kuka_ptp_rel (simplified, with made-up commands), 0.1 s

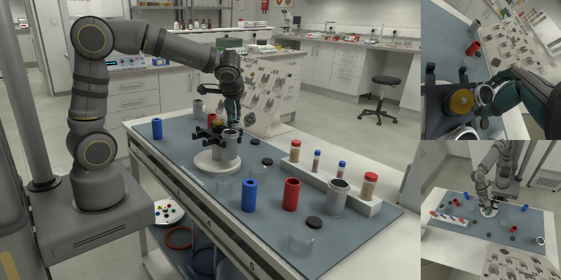R joints -2 3 -25 107 41 55 -83, 468 -59 144, 6 -4 -100, 76 64 2, 57, tips 13 4 104, 18 74 105, 3 74 106. Torso joints 502. Base. Camera -64 -711 462, 51 75 -42, 83 -56 1

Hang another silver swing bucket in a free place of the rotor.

PTP_REL {A1 -0.10, A2 -0.63, A3 0.00, A4 -0.80, A5 -1.01, A6 0.59, A7 1.67}
SET_thumb({thumb_x -0.1, thumb_y 2.1, thumb_z 0.1})
